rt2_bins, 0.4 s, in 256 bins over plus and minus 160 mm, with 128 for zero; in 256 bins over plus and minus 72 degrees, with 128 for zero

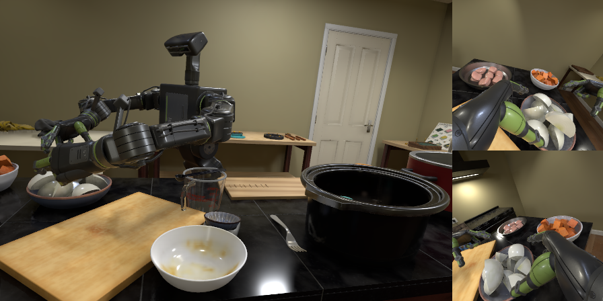R 551 123 120, 17 80 -57, 98 -16 7, 96, tips 15 -12 123, 24 106 124, 6 106 125, -10 40 66, -21 39 59. L 604 327 121, -23 -79 -57, -94 33 -6, 96, tips 15 12 123, 23 -101 126, 6 -106 125, -9 -40 66, -21 -39 60. Base. Camera 794 992 325, -70 -68 -22, -71 70 8

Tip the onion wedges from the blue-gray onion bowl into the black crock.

0 132 129 97 128 129 127 0 128 128 128 128 128 128 128 128 128 128 128 128 128 128 128 132 129 96 128 128 128 0 128 128 128 128 128 128 128 128 128 128 128 128 128 128 128 128 128 128
